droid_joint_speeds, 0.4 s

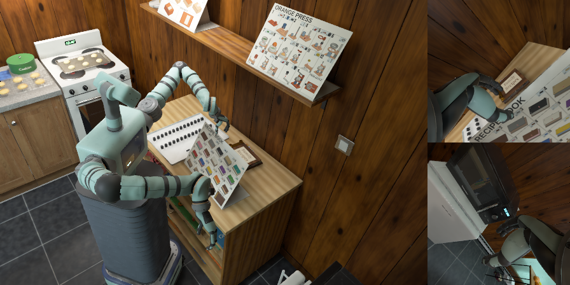R joints 123 61 -117 95 113 -98 111, 533 -297 398, -16 -25 -95, 82 -57 1, 55, tips 13 6 105, 18 73 105, 4 74 106. L joints 98 106 -98 132 100 -95 130, 367 403 317, -7 -12 -99, -60 -79 14, 44, tips 13 -11 105, 20 -68 106, 6 -68 105. Torso joints 339. Base. Camera 742 -889 1391, -23 72 -65, 94 33 3

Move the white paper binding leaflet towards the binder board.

[-0.01, -0.01, 0.00, -0.02, 0.00, 0.00, -0.01, 0.32, 0.000, 0.000, 0.000, 0.000, 0.000, 0.000, 0.000, 0.000, 0.000, -0.02, 0.46, 0.07, 0.44, -0.35, 0.04, -0.26, 0.44, 0.000, 0.000, 0.000, 0.000, 0.000, 0.000, 0.000, 0.000, 0.000, 0.000, 0.000, 0.000, 0.000]
